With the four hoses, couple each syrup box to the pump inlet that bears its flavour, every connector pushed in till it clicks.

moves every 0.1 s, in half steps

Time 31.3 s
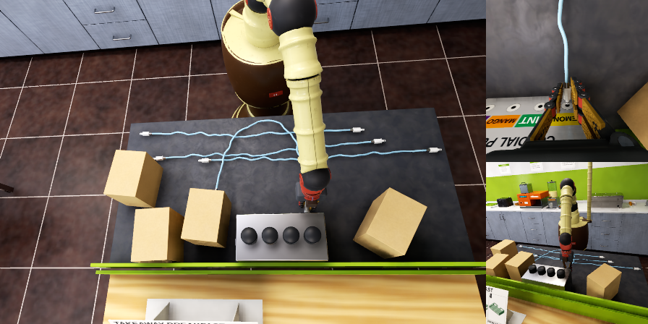C568 R530771312500600495600500497017e517631394

R497494473
R497494478
R497492478497500499500
R497492478
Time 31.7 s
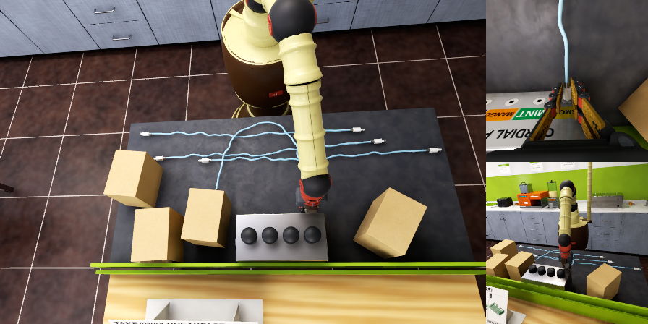C568 R530771309500600496600500497017e516634391

R498492475
R497492473
R497490478
hold
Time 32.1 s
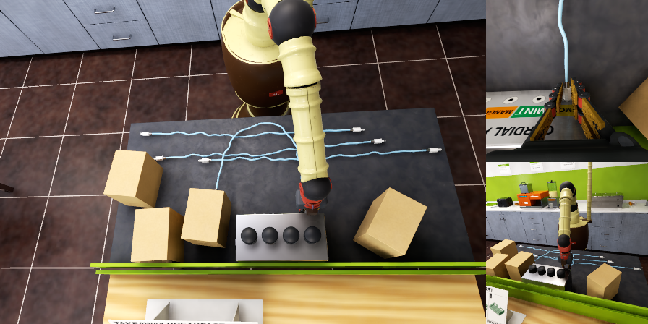C568 R530771307500600497600500498017e516636390

R498490487
R498490494
R497490499
R498490504
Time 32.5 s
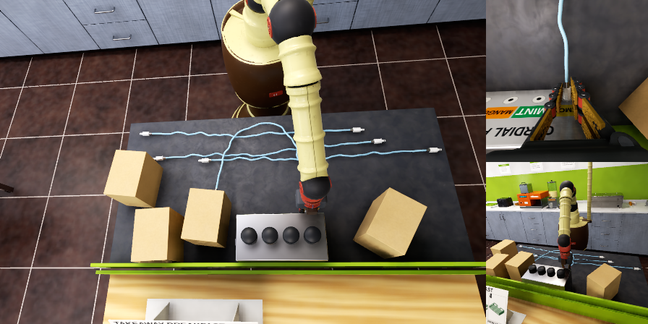C568 R530771307500600496600499498017e516635391

hold
hold
R498490504498502501519
hold
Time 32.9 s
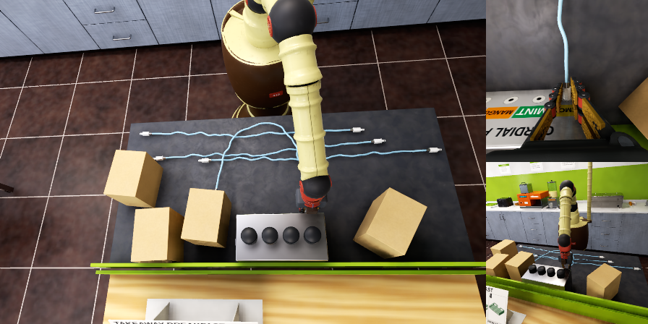C568 R530771308500600495600500497017e516633391

hold
hold
hold
hold
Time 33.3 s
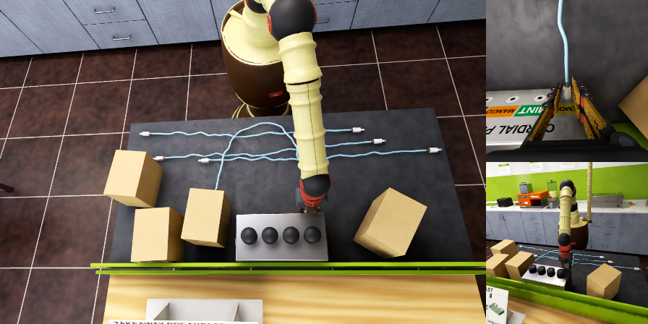C568 R530770308500600494600500497028e516633392

hold
hold
R498494501
R498474508
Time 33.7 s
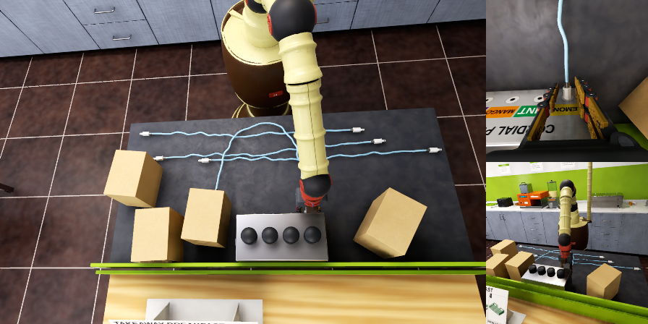C568 R530770308500600494600500497036e516633392

R494450516
R473430532499506498500
R445424548500514500500
R413438564502524499500
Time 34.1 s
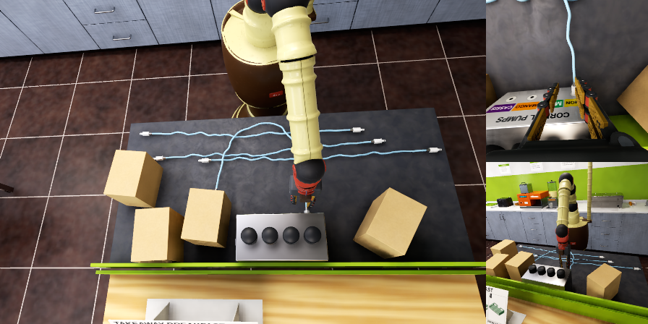C568 R523756315500600493600500490036e513622399

R392458576502532499500
R377472575502536499500
R371476570503536501500
R368482569503536501500
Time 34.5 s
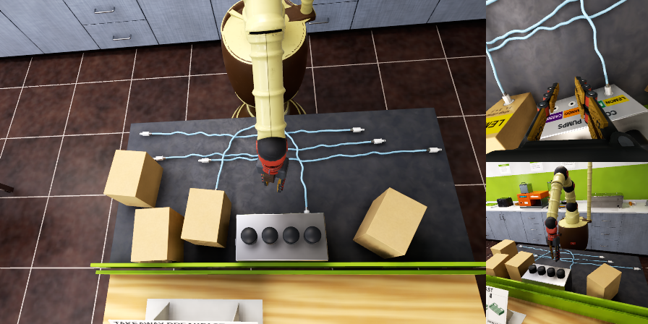C568 R498751330499600494594499466036e501611410

R370486571501536502500
R372488574501538502500
R373488573501538502500
R374490570504536502500
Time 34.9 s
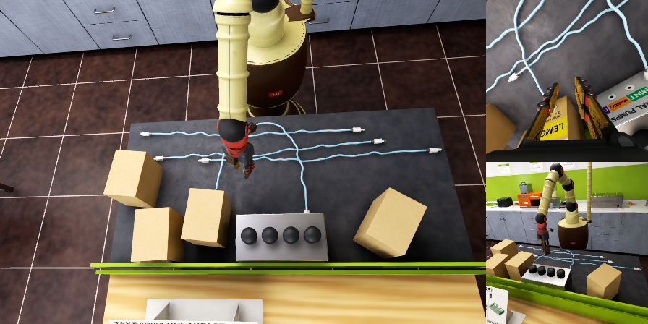C568 R472749345498600494582498443036e490605420

R373492569504536502500
R371496570501536502500
R372500572501536502500
R372502572501538502500
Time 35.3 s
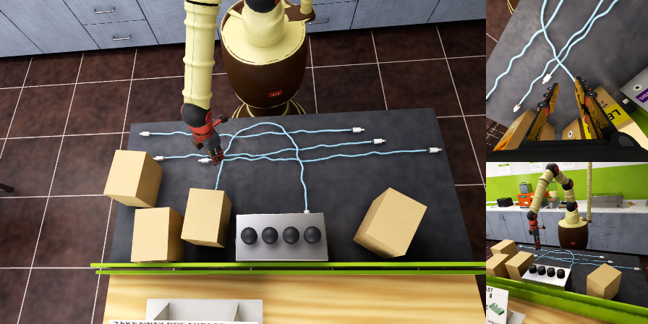C568 R446748359497600496565498424036e478603427

R373502573502538503500
R373502576502536503500
R376504577502536503500
R377506575501536502500
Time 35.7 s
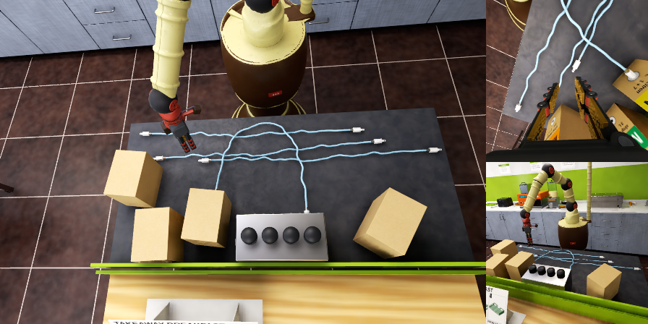C568 R420749374496600497543499410036e466603433

R377508571501536502500
R377510568501538502500
R377514571502538503500
R375516575502536503500
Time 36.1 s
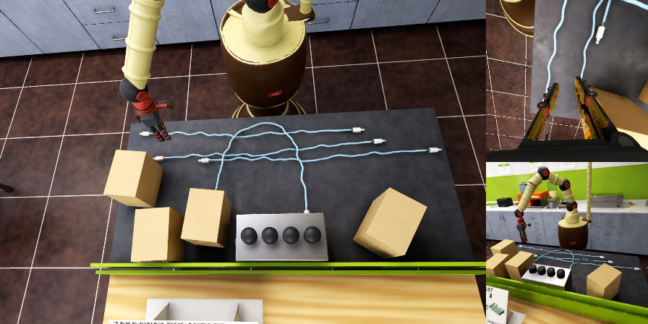C568 R395752388496600499518499402036e453607437

R373516573502534503500
R386526567501532502500
R405536555499528503500
R435536540499520503500
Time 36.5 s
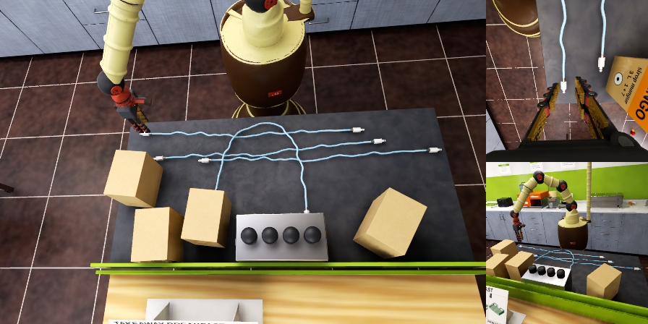C568 R373759401496600499497499400036e439614441

R460524526501512504500
R484512513502506503500
R496502505501502502500
hold
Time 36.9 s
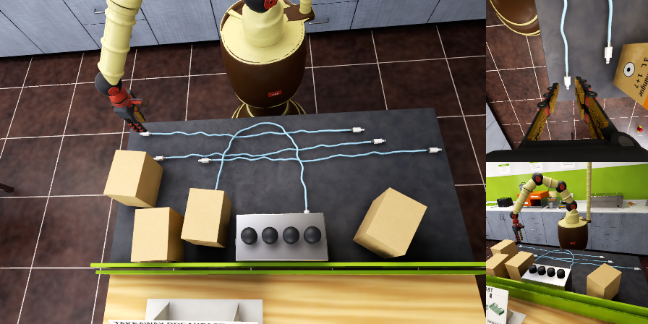C568 R369761403495600500493500400036e435617442

hold
R498524501
R500552500
R503576501
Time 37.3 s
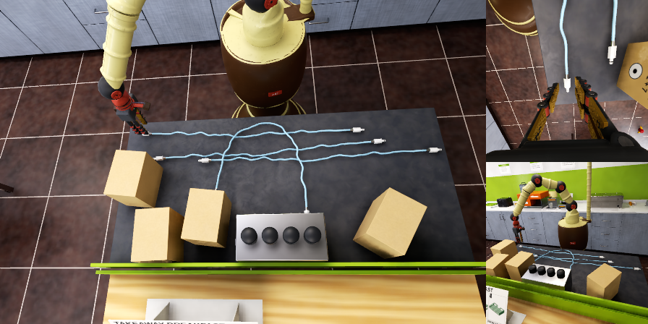C568 R369769403495600500493500400036e433621440

R502578499
R501566502
R502548503498498501500
R503524505
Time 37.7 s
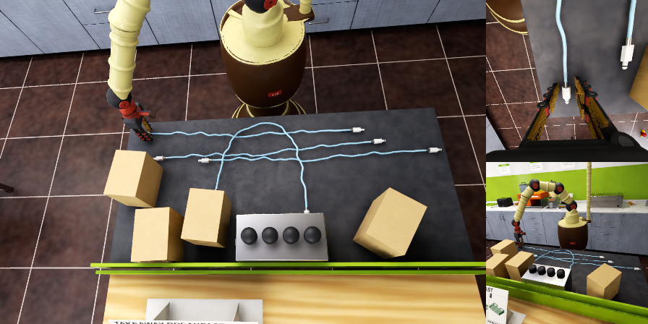C568 R369781402495600500494499400036e428630437

hold
R503508505501500502490
R503508505503500501490
R503508505503500501490
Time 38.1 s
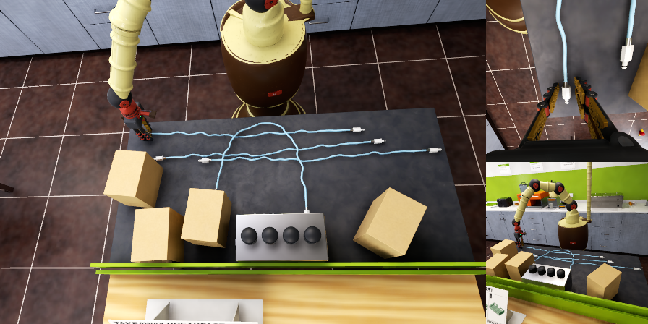C568 R369781402495600500494499400036e428630437

hold
R503508505501500502490
R504508509503500501470
R505508511503500501500
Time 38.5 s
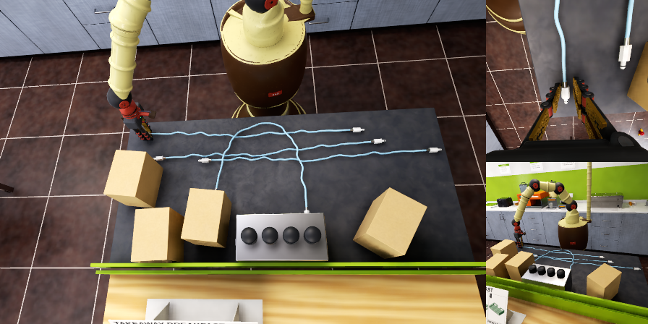C568 R369781402495600499494499400026e428630437

hold
hold
hold
hold
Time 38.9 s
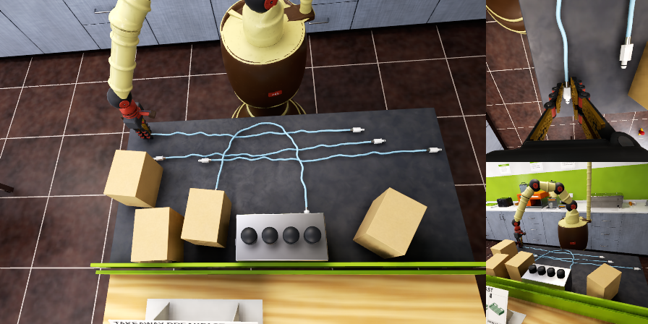C568 R368781402494600499494499400017e428630437

hold
R507502507
R513484506
R521460503
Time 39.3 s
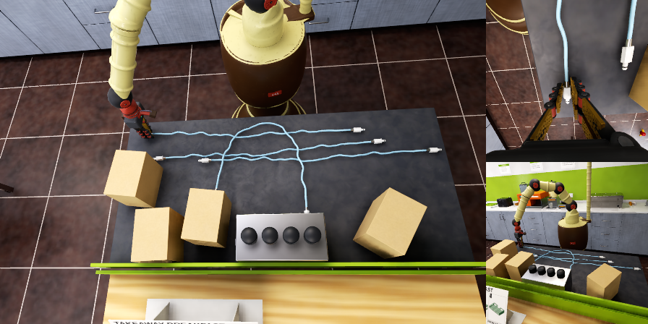C568 R370780402494600500494500400017e428629437

R528428499500494500500
R537414498500488500500
R537428495500486500500
R532452494501486497500
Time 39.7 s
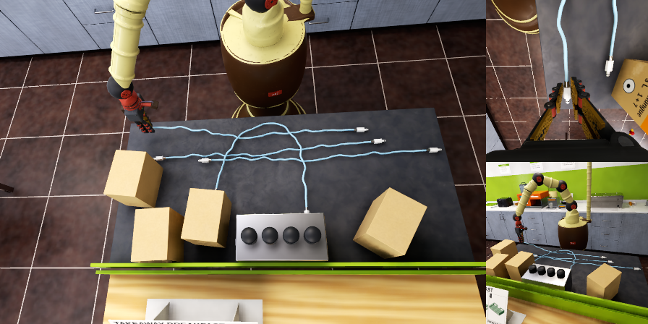C568 R377765401493600499502500400017e437618440

R518476495
hold
R501498502500500500500
hold
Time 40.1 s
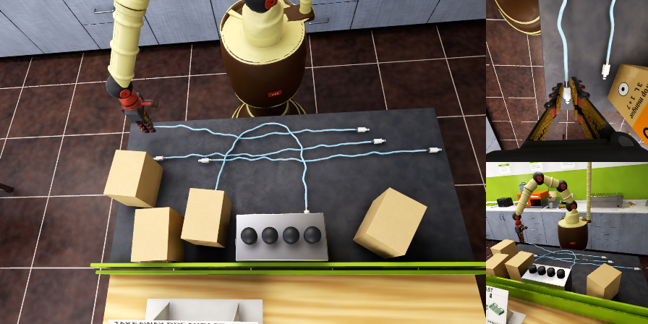C568 R378764400495600500504500400017e439616440

hold
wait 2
R502496503
hold
hold
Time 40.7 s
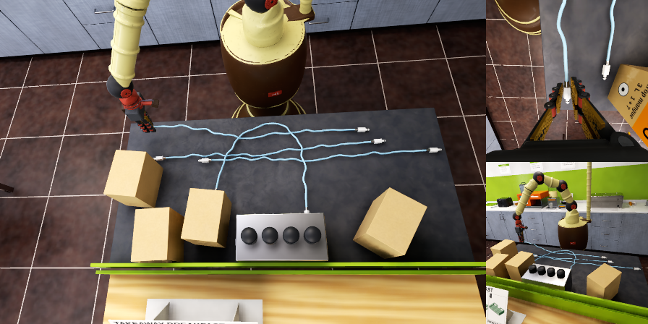C568 R378764401494600500504500400017e439616440

hold
R519480492500490500500
R536464481500478500500
R554450465500462500500
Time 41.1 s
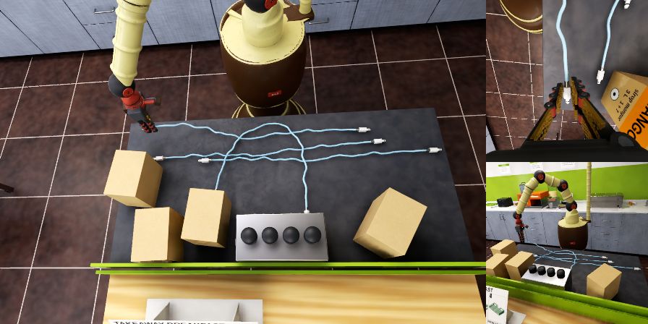C568 R382759398494600499515500401017e442613440

R568448453499450498500
R571450444499442498500
R570460442499438498500
R560474435501438497500
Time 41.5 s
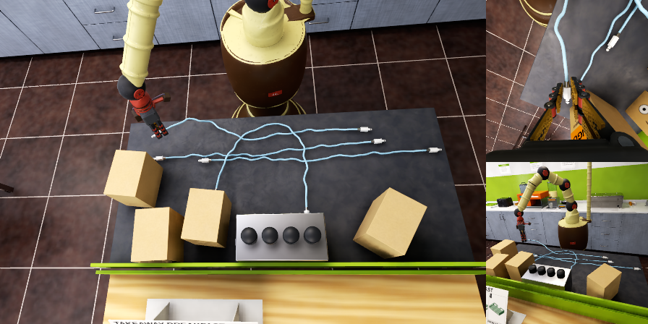C568 R397751386495600497554500416017e453607439

R552490426499438498500
R542508415499438498500
R532524407499438498500
R516542396499440498500
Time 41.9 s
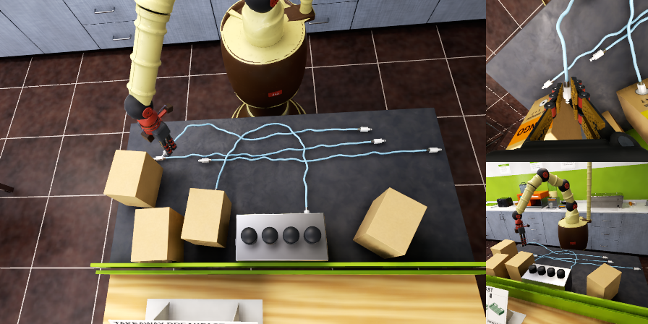C568 R404754367498600496585500447017e455610429

R505554391497440499500
R495562391497442499500
R493558395497444502500
R492546407497454502500
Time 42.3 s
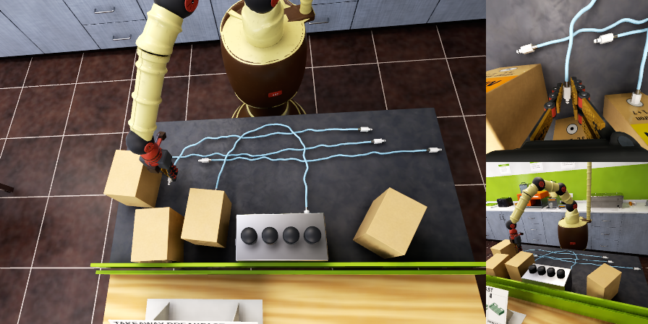C568 R403767345500600496599499485017e450626413

R489530417496466501500
R483514430496478501500
R478508438497486502500
R478502448498492501500
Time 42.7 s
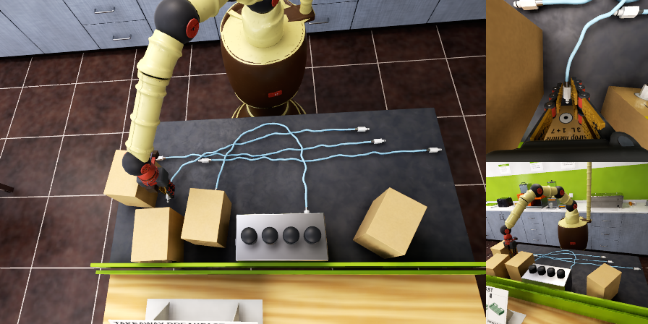C568 R400770330501600495600500500017e448638405

R481502460498496501500
R487500477498498501500
hold
hold
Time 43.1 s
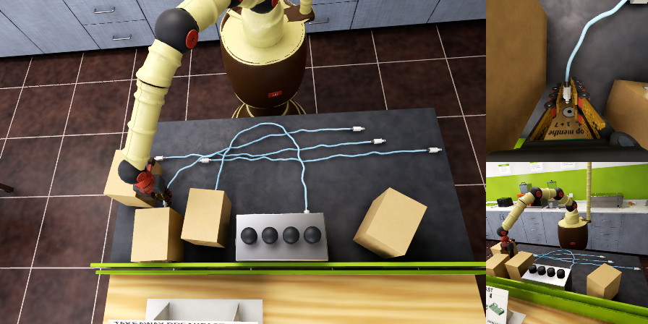C568 R397771325500600495600500502017e446643402

R502494503
hold
hold
hold
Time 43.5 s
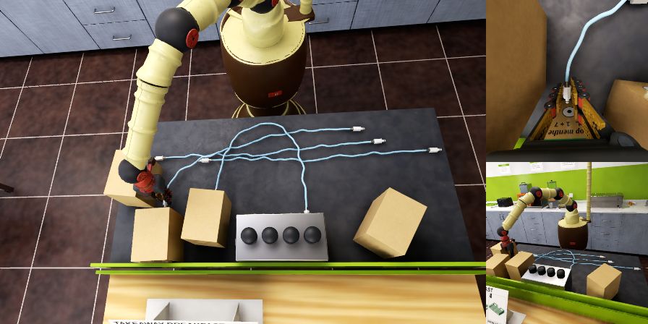C568 R397771325500600494600500502017e446643402

hold
hold
R506494487
R507494471
R509496463
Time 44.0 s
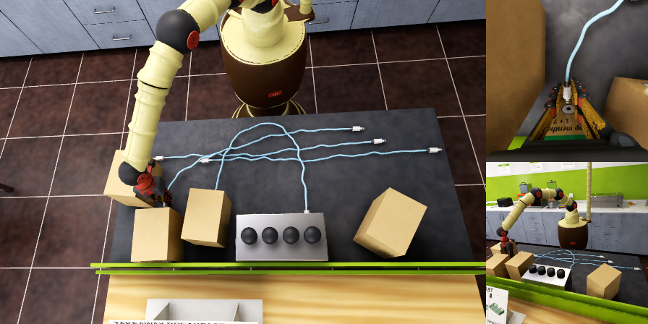C568 R398771323500600494600500502017e447644400

R507496467
R504494473
R504494481
R504492481
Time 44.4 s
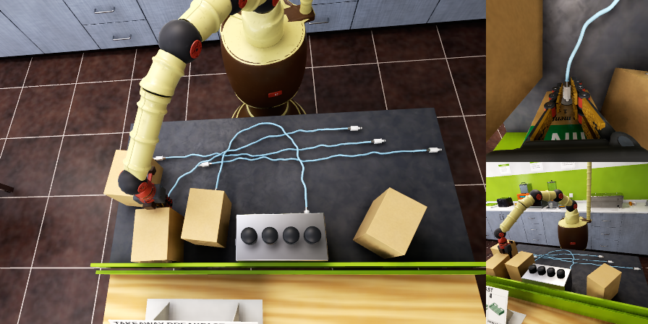C568 R399771317500600495600500501017e447648397

R505492482
R505490478
R504490476496498501500
hold
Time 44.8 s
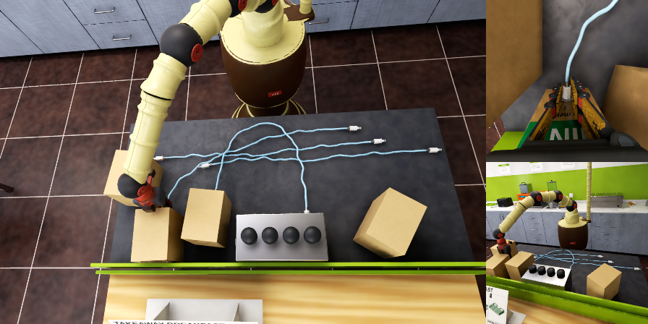C568 R399771315501600496600500502017e447651395

hold
R503492491
R503492498
R505492504
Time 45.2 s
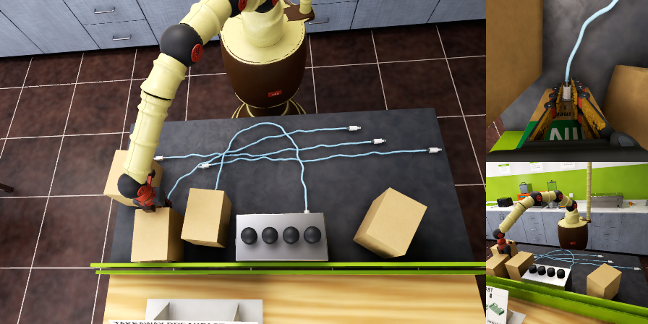C568 R399771315500600496600500502017e447650396

R504494507
R505494508
hold
hold
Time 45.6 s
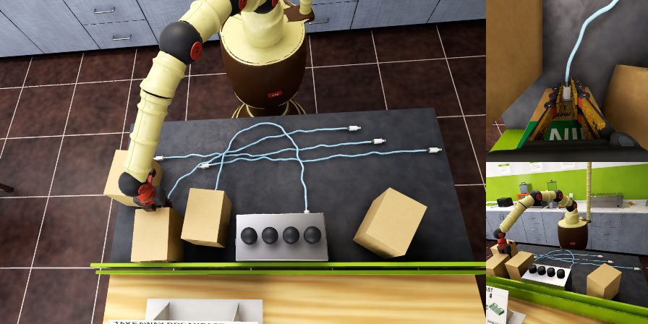C568 R399771315500600494600500502017e448648397

R506494506499500498519
hold
hold
hold
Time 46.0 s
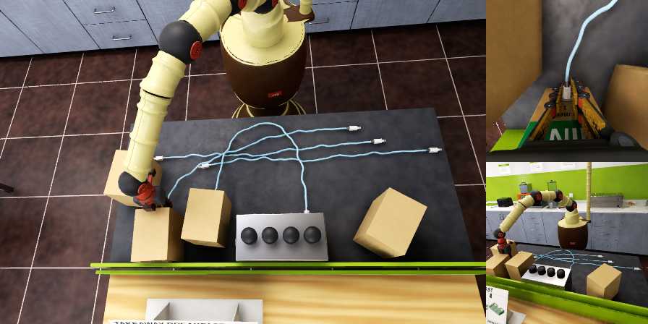C568 R399771315500600494600500502017e447648397

hold
hold
hold
R499498503
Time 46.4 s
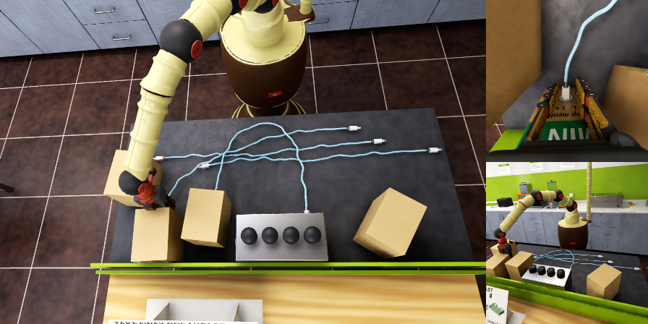C568 R399771316501600494600500502036e447648397

R500484507
R501460516
R501434531500498500500
R500414550500496500500
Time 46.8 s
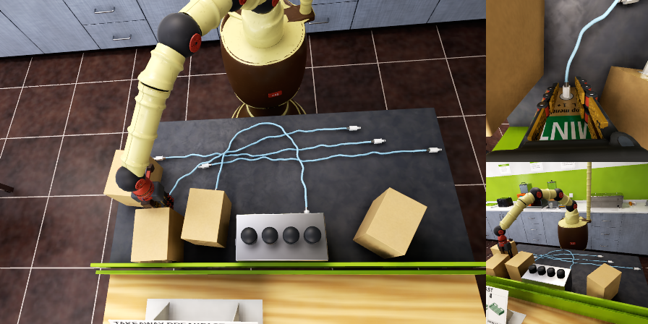C568 R399764318501600494600500502036e448642400

R520418568500488500500
R563438578502480499500
R605462577503472501500
R631478565503468501500
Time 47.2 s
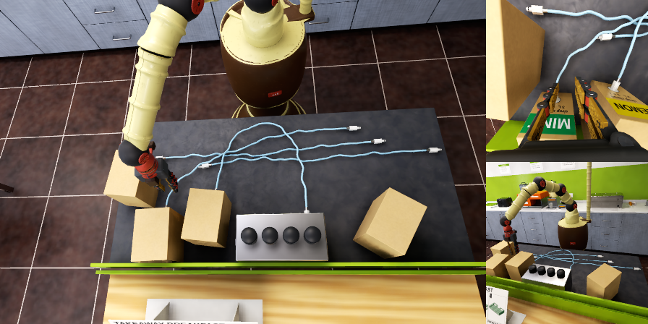C568 R410752333501600493599500515036e456623411

R641486558502468499500
R643490555502468499500
R642490553502468499500
R644492549503466498500
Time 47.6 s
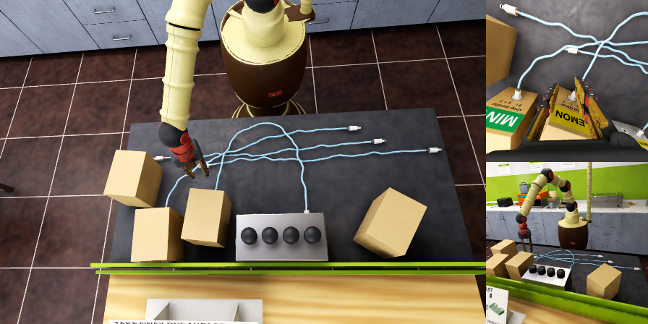C568 R438750343501600494593501537036e471610419

R646494548503466498500
R643494547501468497500
R640494549501468497500
R637490552501468497500
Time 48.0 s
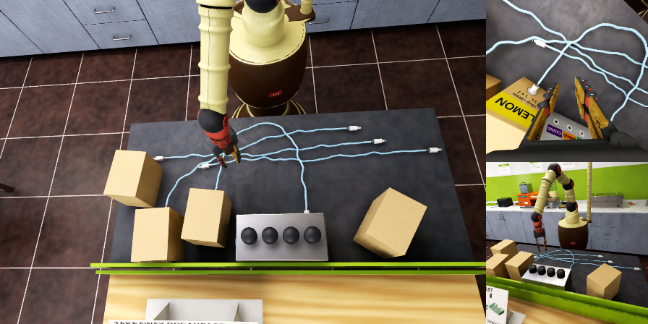C568 R467749353502600495582501557036e485603426

R637492552501468497500
R639498552501468497500
R641502551502466499500
R642500548503466498500
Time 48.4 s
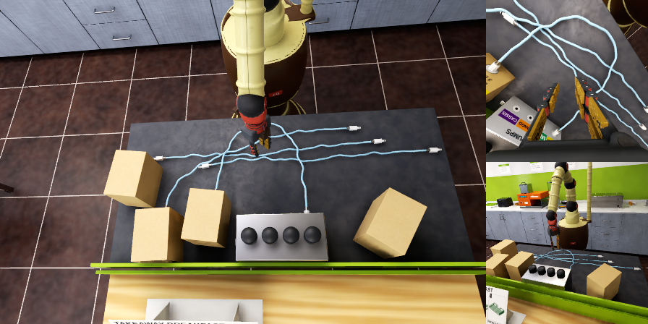C568 R495748363503600495567501574036e498598433

R643502550502468496500
R644506552501468497500
R642508556501468497500
R642508556501468497500
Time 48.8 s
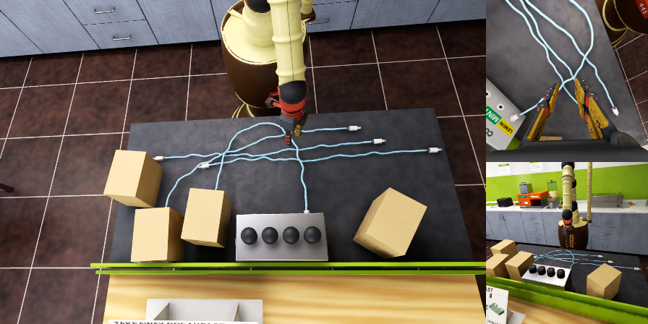C568 R524750373504600497548501588036e510597437

R638510558502468496500
R637510556502466496500
R636512554502466496500
R636514554501468497500
